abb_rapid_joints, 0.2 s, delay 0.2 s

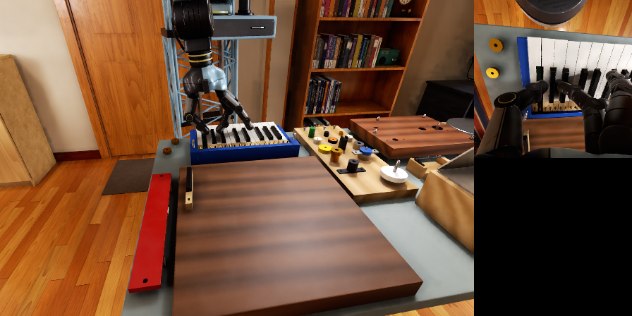R joints 34 42 10 130 -3 11 -98, 496 -167 43, 1 11 -99, 25 96 11, 16, tips 0 -21 175, 30 104 171, 0 19 177, -30 105 171. Torso joints 581. Camera 1136 -387 337, -78 37 -51, 42 91 1
MoveAbsJ [33.6,42.4,10.1,129.7,-3.1,10.6,-98.5], vmax, fine, tool0;
g_MoveTo 16.4;
Set_thumb [0.0,-20.9,175.4];
Set_index [30.3,103.9,171.4];
Set_middle [0.0,18.8,177.4];
Set_ring [-30.3,104.7,170.9];
Set_torso [580.7];

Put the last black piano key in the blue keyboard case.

MoveAbsJ [33.8,40.3,10.0,126.6,-1.0,15.8,-100.6], vmax, fine, tool0;
g_MoveTo 17.9;
Set_thumb [0.0,-21.6,175.3];
Set_index [30.3,122.6,159.2];
Set_middle [0.0,19.8,178.4];
Set_ring [-30.3,123.0,157.7];
Set_torso [578.3];
